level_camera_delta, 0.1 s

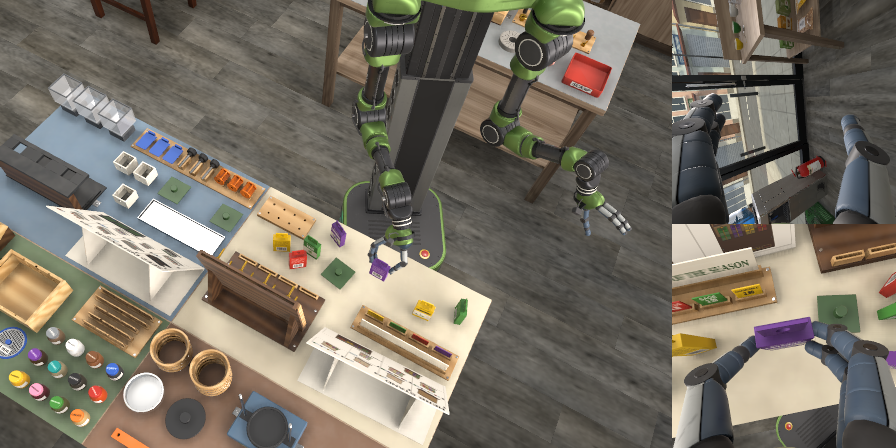R 282 1671 798, -35 81 -46, -81 -2 58, 50, tips 0 -34 145, 12 35 147, -12 31 146. L 975 1542 880, 55 50 -67, -31 87 38, 126, tips 0 75 145, 12 -74 147, -12 -74 147. Base. Camera 2602, 7 87 49, 100 -8 0

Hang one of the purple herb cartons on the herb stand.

R428496488501500500485t500510498i500487498m500494499 L500500500
